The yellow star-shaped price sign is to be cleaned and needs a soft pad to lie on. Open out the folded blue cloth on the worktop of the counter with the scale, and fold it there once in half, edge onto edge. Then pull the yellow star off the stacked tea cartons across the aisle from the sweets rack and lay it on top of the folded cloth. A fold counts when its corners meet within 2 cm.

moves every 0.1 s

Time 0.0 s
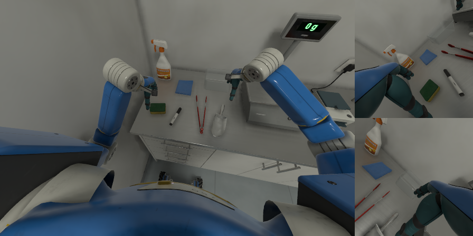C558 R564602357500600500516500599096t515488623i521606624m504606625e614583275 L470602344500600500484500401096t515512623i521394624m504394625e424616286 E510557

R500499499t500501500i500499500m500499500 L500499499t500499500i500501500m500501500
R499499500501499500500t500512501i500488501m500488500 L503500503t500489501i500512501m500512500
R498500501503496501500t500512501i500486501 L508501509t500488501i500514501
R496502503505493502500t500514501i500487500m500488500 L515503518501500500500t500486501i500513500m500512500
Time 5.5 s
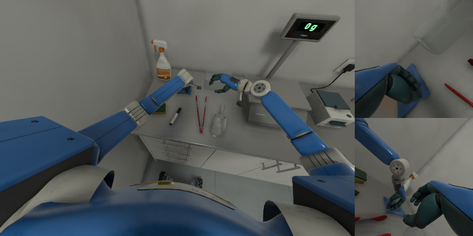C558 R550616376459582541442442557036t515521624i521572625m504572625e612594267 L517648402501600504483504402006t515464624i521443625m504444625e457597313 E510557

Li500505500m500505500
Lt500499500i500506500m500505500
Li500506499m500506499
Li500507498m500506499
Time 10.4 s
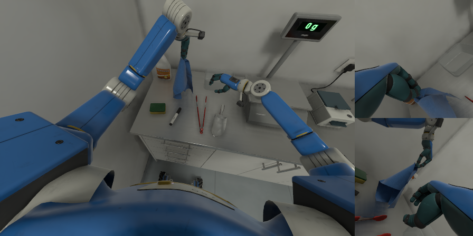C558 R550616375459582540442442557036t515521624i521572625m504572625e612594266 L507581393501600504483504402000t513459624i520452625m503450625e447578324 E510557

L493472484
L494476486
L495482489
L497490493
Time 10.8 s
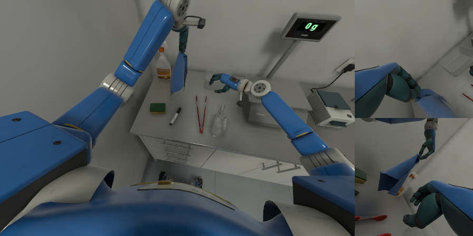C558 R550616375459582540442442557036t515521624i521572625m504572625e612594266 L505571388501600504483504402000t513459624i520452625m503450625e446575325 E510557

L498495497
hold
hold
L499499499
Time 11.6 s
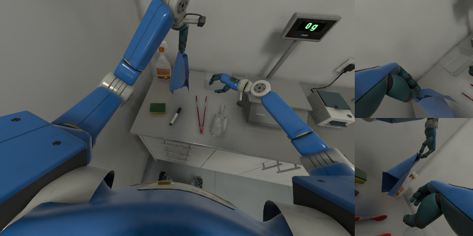C558 R550616375459582540442442557036t515521624i521572625m504572625e612594266 L505570387501600504483504402000t513459624i520452625m503450625e446575325 E510557

hold
hold
hold
hold
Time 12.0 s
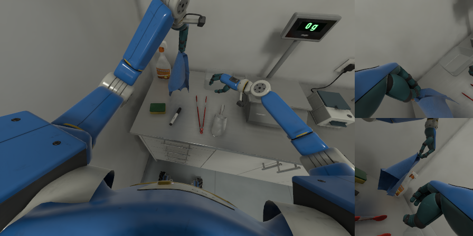C558 R550616375459582540442442557036t515521624i521572625m504572625e612594266 L505570387501600504483504402000t513459624i520452625m503450625e446575325 E510557

hold
hold
hold
hold
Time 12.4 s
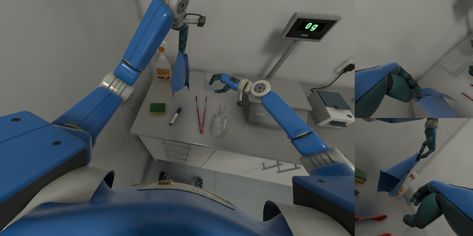C558 R550616375459582540442442557036t515521624i521572625m504572625e612594266 L505570387501600504483504402000t513459624i520452625m503450625e446575325 E510557

hold
hold
hold
hold
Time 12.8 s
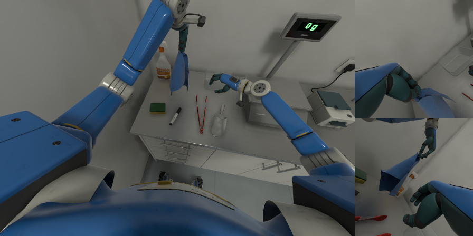C558 R550616375459582540442442557036t515521624i521572625m504572625e612594266 L505570387501600504483504402000t513459624i520452625m503450625e446575325 E510557

hold
hold
hold
hold
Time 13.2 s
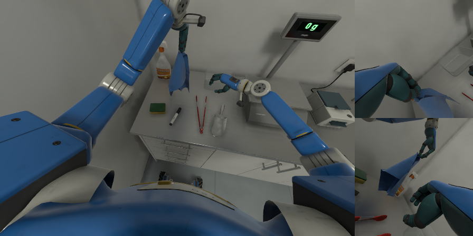C558 R550616375459582540442442557036t515521624i521572625m504572625e612594266 L505570387501600504483504402000t513459624i520452625m503450625e446575325 E510557

hold
hold
hold
hold
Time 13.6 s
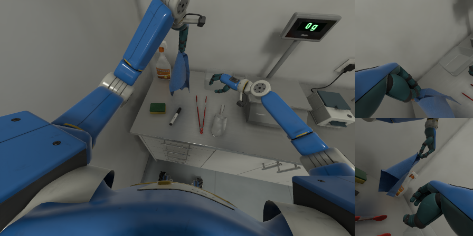C558 R550616375459582540442442557036t515521624i521572625m504572625e612594266 L505570387501600504483504402000t513459624i520452625m503450625e446575325 E510557

hold
hold
hold
hold
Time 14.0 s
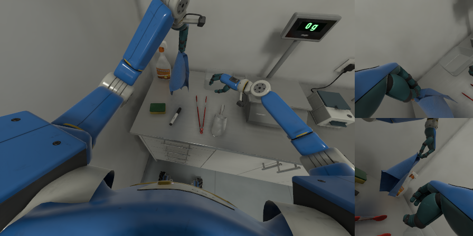C558 R550616375459582540442442557036t515521624i521572625m504572625e612594266 L505570387501600504483504402000t513459624i520452625m503450625e446575325 E510557

hold
hold
hold
hold
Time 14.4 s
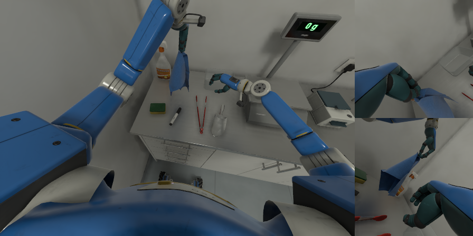C558 R550616375459582540442442557036t515521624i521572625m504572625e612594266 L505570387501600504483504402000t513459624i520452625m503450625e446575325 E510557

hold
hold
hold
hold
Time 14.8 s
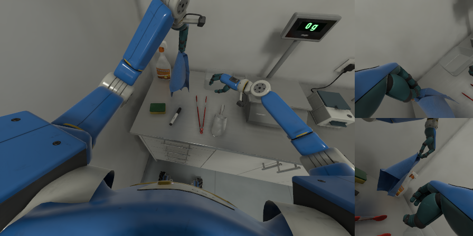C558 R550616375459582540442442557036t515521624i521572625m504572625e612594266 L505570387501600504483504402000t513459624i520452625m503450625e446575325 E510557

hold
hold
hold
hold
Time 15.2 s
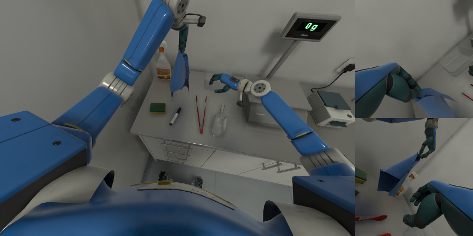C558 R550616375459582540442442557036t515521624i521572625m504572625e612594266 L505570387501600504483504402000t513459624i520452625m503450625e446575325 E510557

hold
hold
hold
hold
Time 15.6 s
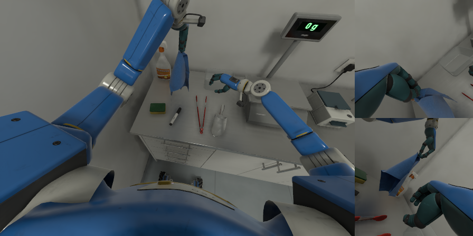C558 R550616375459582540442442557036t515521624i521572625m504572625e612594266 L505570387501600504483504402000t513459624i520452625m503450625e446575325 E510557

hold
hold
hold
hold
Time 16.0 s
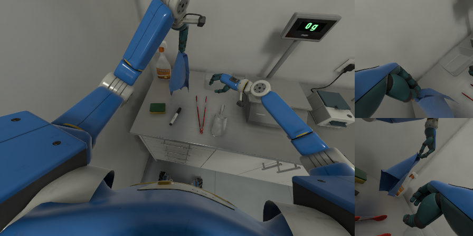C558 R550616375459582540442442557036t515521624i521572625m504572625e612594266 L505570387501600504483504402000t513459624i520452625m503450625e446575325 E510557

hold
hold
hold
hold
hold
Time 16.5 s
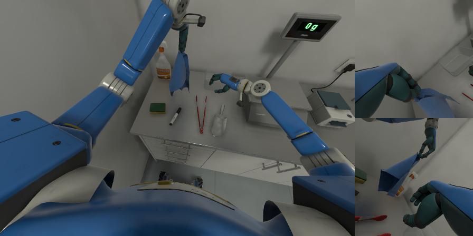C558 R550616375459582540442442557036t515521624i521572625m504572625e612594266 L505570387501600504483504402000t513459624i520452625m503450625e446575325 E510557

R498498498503500498500 L499493499
R496497496506499496500 L499486499501500500500
R495496494509499493500 L499483498502500500500
R494495493512498491500 L498482497502500499500
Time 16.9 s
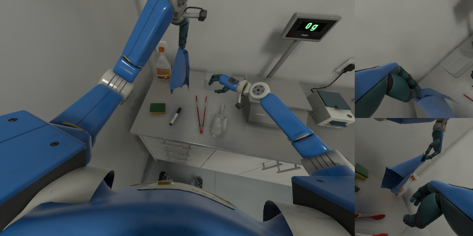C558 R549615374464580548437441551036t515521624i521572625m504572625e613595264 L505566387501600506483506402000t513459624i520452625m503450625e446573326 E510557

R493495492514498491500 L498481498502500499500
R493496491515498491500e502503492 L499482499502500500500
R493496492515498490500 L499483499502500500500
R493497492515498490500 L499483498503500499500
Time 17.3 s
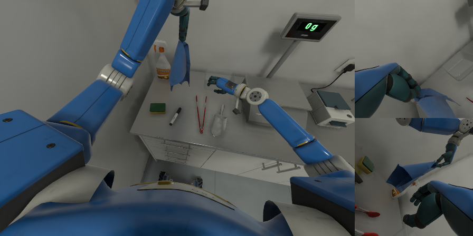C558 R547613372474572564427442536036t515521624i521572625m504572625e614596260 L505558387501600509483509402000t513459624i520452625m503450625e447569327 E510557

R492497492515498490500 L499483498
R492496492515498490500 L498482499502500500500
R492496492514497490500 L498482499502500500500
R493497492514497490500 L498483498502500500500
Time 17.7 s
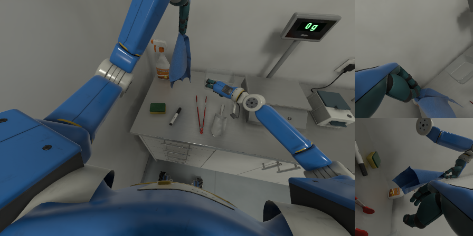C558 R545612369481560578418447521036t515521624i521572625m504572625e614598257 L505552387502599512483512402000t513459624i520452625m503450625e448565328 E510557

R493497492515498490500 L499483498502500499500
R493497493515498490500 L499484499502500499500
R492497493515498490500 L499490499
R492498494515498490500
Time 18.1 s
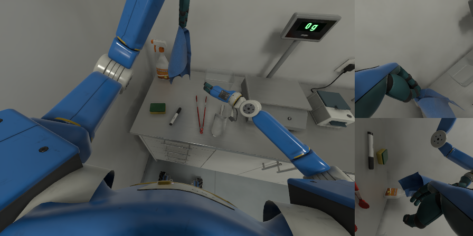C558 R542611367486544589410457507036t515521624i521572625m504572625e613600253 L505547388503599514483514402000t513459624i520452625m503450625e449562329 E510557

R492498494515498490500
R493498495514498490500
R493498496514498490500
R491498496515498490500
